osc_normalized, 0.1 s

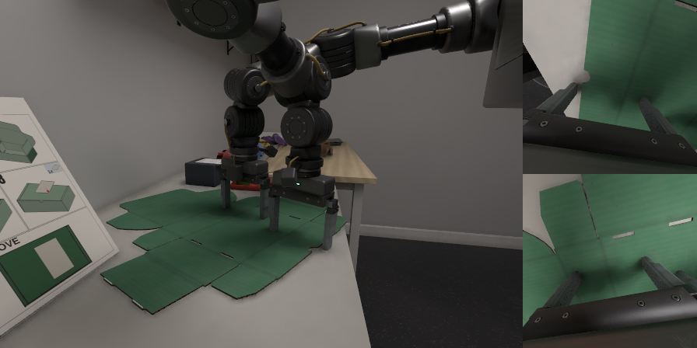R 583 -23 815, 0 0 -100, -99 15 0, 109. L 414 42 814, 3 0 -100, 99 -15 3, 110. Base. Camera 226 538 1052, 47 -85 -22, -87 -49 1

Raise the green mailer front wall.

[-0.001, -0.004, 0.000, 0.000, 0.000, 0.000, -1.00, 0.013, -0.005, -0.001, 0.000, 0.000, 0.000, -1.00, 0.000, 0.000, 0.000]
